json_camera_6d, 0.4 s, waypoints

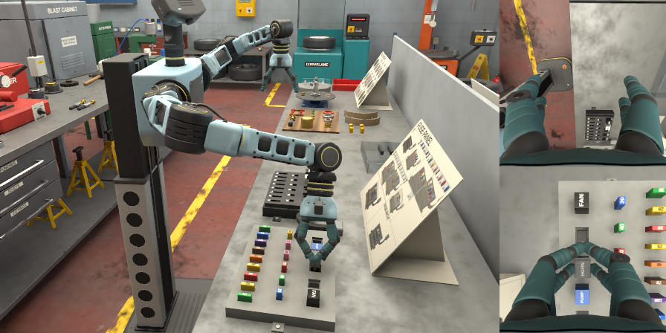R 148 199 888, -7 100 -2, -98 -7 17, 0, tips 19 -3 130, 19 6 132, -19 17 131, -19 -18 131. L 119 -311 1559, 1 91 41, 98 7 -18, 112, tips 19 66 131, 19 -66 131, -19 -66 131, -19 66 131. Base. Camera 1473, -1 -92 -40
{"right": {"position": [0.148, 0.199, 0.888], "rotation": [-0.172, -0.028, -0.985, -0.982, -0.069, 0.174], "gripper": 0.000, "thumb": [0.019, -0.003, 0.130], "index": [0.019, 0.006, 0.132], "middle": [-0.019, 0.017, 0.131], "ring": [-0.019, -0.018, 0.131]}, "left": {"position": [0.119, -0.311, 1.559], "rotation": [0.192, -0.400, 0.896, 0.981, 0.073, -0.178], "gripper": 0.112, "thumb": [0.019, 0.066, 0.131], "index": [0.019, -0.066, 0.131], "middle": [-0.019, -0.066, 0.131], "ring": [-0.019, 0.066, 0.131]}, "base": [0.000, 0.000, 0.000]}

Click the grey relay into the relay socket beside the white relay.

{"right": {"position": [0.154, 0.129, 0.931], "rotation": [-0.179, -0.025, -0.984, -0.981, -0.069, 0.180], "gripper": 0.000, "thumb": [0.019, 0.023, 0.111], "index": [0.019, -0.035, 0.097], "middle": [-0.019, -0.023, 0.103], "ring": [-0.019, 0.023, 0.103]}, "left": {"position": [0.119, -0.311, 1.560], "rotation": [0.192, -0.399, 0.896, 0.981, 0.073, -0.178], "gripper": 0.112, "thumb": [0.019, 0.066, 0.131], "index": [0.019, -0.066, 0.131], "middle": [-0.019, -0.066, 0.131], "ring": [-0.019, 0.066, 0.131]}, "base": [0.000, 0.000, 0.000]}
